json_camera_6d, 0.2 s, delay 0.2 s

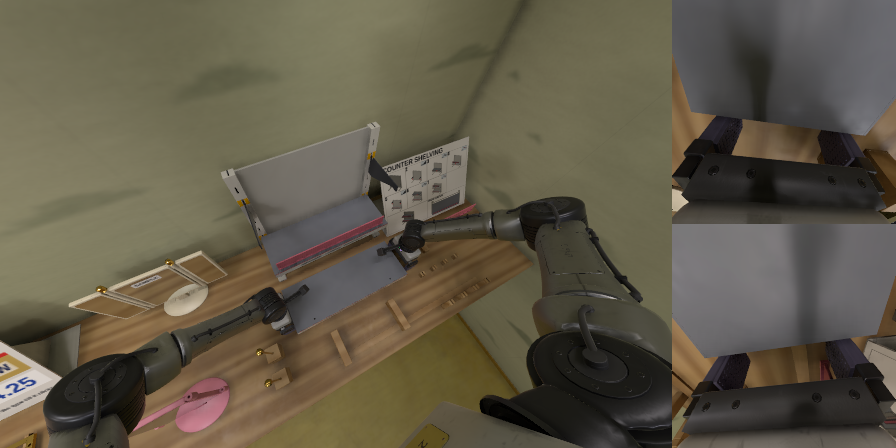R 248 128 875, -6 55 83, -45 -76 47, 94. L -175 310 763, 5 51 86, 45 76 -47, 94. Head -35 58. Camera 839, 0 -53 -85
{"right": {"position": [0.248, 0.128, 0.875], "rotation": [-0.889, 0.351, -0.293, -0.453, -0.757, 0.471], "gripper": 0.094}, "left": {"position": [-0.175, 0.310, 0.763], "rotation": [0.889, -0.417, 0.188, 0.454, 0.755, -0.473], "gripper": 0.094}, "head": [-0.610, 1.012]}

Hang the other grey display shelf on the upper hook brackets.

{"right": {"position": [0.240, 0.131, 0.870], "rotation": [-0.889, 0.346, -0.302, -0.454, -0.757, 0.470], "gripper": 0.094}, "left": {"position": [-0.166, 0.307, 0.763], "rotation": [0.889, -0.421, 0.181, 0.454, 0.755, -0.473], "gripper": 0.094}, "head": [-0.607, 1.012]}
